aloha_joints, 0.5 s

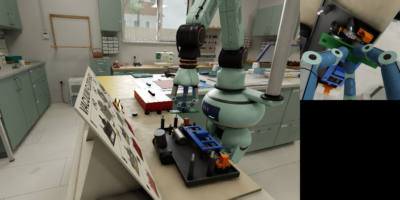R joints -29 22 112 -4 41 -144, 393 216 132, 0 0 -100, -100 8 0, 10, tips 0 -11 145, 12 7 146, -13 7 146. Torso joints 311. Base. Camera 690 705 353, -30 -90 -33, -95 31 2
[-0.500, 0.382, 1.958, -0.068, 0.720, -2.513, 0.07, 0.000, -0.011, 0.145, 0.012, 0.007, 0.146, -0.013, 0.007, 0.146, 0.311, 0.000, 0.000, 0.000]

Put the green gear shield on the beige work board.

[-0.326, 0.384, 1.942, -0.054, 0.738, -2.725, 0.00, 0.000, -0.003, 0.141, -0.002, 0.001, 0.138, 0.000, 0.001, 0.139, 0.311, 0.000, 0.000, 0.000]
